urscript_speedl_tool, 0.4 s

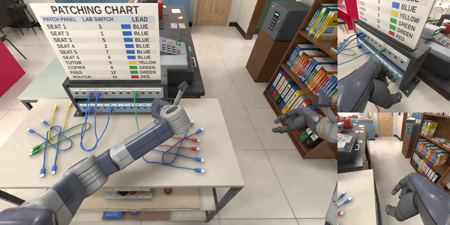R 373 436 345, -45 85 28, 53 0 85, 15, tips 15 25 124, 15 68 125, 6 43 74, -10 40 66, -22 39 59. L -1 498 498, 34 71 62, 88 -1 -47, 15, tips 15 -26 125, 16 -68 125, 6 -44 74, -10 -40 66, -21 -39 60. Base. Head 0 47. Camera 1494, 0 73 68, 100 0 0

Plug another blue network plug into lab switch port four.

speedl(in_tool([-0.005, 0.002, -0.001, 0.00, 0.01, 0.00]), a=5) # right
rq_move(215) # right
set_thumb([0.000, 0.000, 0.000]) # right
set_index([0.000, 0.000, 0.000]) # right
set_middle([0.000, 0.000, 0.000]) # right
set_ring([0.000, 0.000, 0.000]) # right
set_little([0.000, 0.000, 0.000]) # right
speedl(in_tool([0.002, 0.004, 0.001, 0.01, 0.00, 0.01]), a=5) # left
rq_move(216) # left
set_thumb([0.000, 0.000, 0.000]) # left
set_index([0.000, 0.000, 0.000]) # left
set_middle([0.000, 0.000, 0.000]) # left
set_ring([0.000, 0.000, 0.000]) # left
set_little([0.000, 0.000, 0.000]) # left
set_base([-0.019, -0.208, 0.006])
set_head([0.00, 0.00])
